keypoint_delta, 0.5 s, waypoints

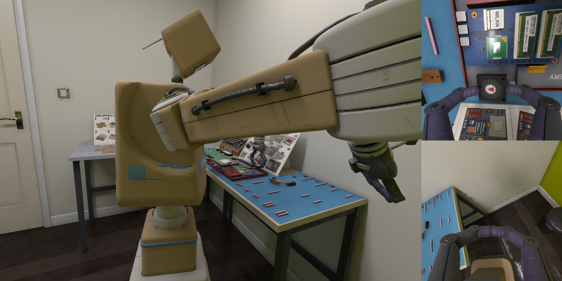R 402 187 413, 58 77 27, 2 32 -95, 0, tips 0 -6 129, 0 4 129. L 295 354 1102, 2 100 -6, -42 7 90, 43, tips 0 31 131, 0 -29 131. Base. Camera 400, 1 19 98, 100 -4 0

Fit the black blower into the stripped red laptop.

R500500500t500516488i500476480 L504512499507499486494501513t500494498i500511495 B500500500
